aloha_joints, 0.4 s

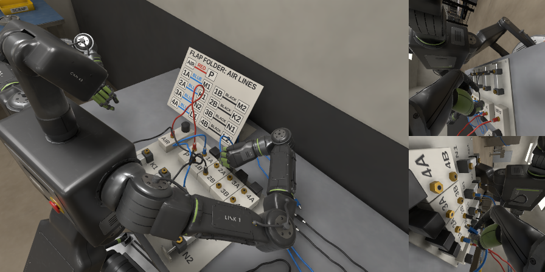R joints 53 49 -50 84 125 -101 -151, 419 -182 110, 14 75 -65, -98 19 1, 2, tips 16 35 124, 16 58 125, 7 45 63, -10 43 56, -22 42 51. L joints 89 87 -82 122 -38 82 52, 292 237 211, 31 -53 -79, 86 50 0, 13, tips 15 -27 124, 15 -67 125, 6 -44 74, -10 -41 66, -21 -39 60. Torso joints 416. Base. Camera -120 -462 826, 58 40 -71, 61 -79 6
[1.545, 1.512, -1.430, 2.132, -0.656, 1.434, 0.903, 0.13, 0.015, -0.027, 0.124, 0.015, -0.067, 0.125, 0.006, -0.044, 0.074, -0.010, -0.041, 0.066, -0.021, -0.039, 0.060, 0.919, 0.853, -0.872, 1.474, 2.182, -1.756, -2.630, 0.02, 0.016, 0.035, 0.124, 0.016, 0.058, 0.125, 0.007, 0.045, 0.063, -0.010, 0.043, 0.056, -0.022, 0.042, 0.051, 0.416, 0.000, 0.000, 0.000]

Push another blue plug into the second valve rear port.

[1.545, 1.512, -1.430, 2.133, -0.656, 1.434, 0.903, 0.13, 0.014, -0.027, 0.124, 0.015, -0.066, 0.125, 0.006, -0.044, 0.074, -0.010, -0.041, 0.066, -0.021, -0.039, 0.060, 0.902, 0.821, -0.878, 1.482, 2.160, -1.731, -2.640, 0.00, 0.016, 0.048, 0.119, 0.018, 0.044, 0.120, 0.007, 0.045, 0.063, -0.011, 0.043, 0.056, -0.022, 0.042, 0.051, 0.416, 0.000, 0.000, 0.000]
